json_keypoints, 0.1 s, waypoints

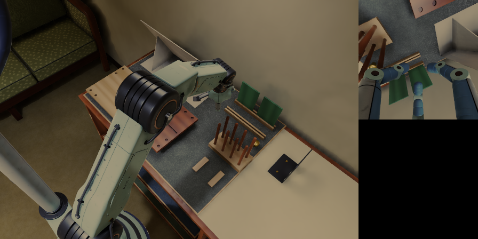R 629 117 1051, 34 16 -92, 72 59 37, 38, tips 0 -27 146, 23 13 146, -24 14 147. Base. Camera 62 -248 1876, 38 40 -83, 73 -69 0
{"arm": {"points": [587.6, 97.7, 1161.7, 607.8, 100.2, 1039.9, 649.8, 134.4, 1061.5], "thumb": [0.0, -27.3, 146.3], "index": [23.2, 13.3, 146.4], "middle": [-23.9, 13.6, 146.6]}, "base": [0.0, 0.0, 0.000]}

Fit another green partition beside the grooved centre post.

{"arm": {"points": [644.0, 60.1, 1145.5, 672.1, 62.9, 1025.2, 719.9, 84.8, 1051.2], "thumb": [0.0, -26.8, 146.3], "index": [22.6, 12.4, 146.5], "middle": [-23.8, 13.6, 146.7]}, "base": [-0.5, 0.1, 0.000]}
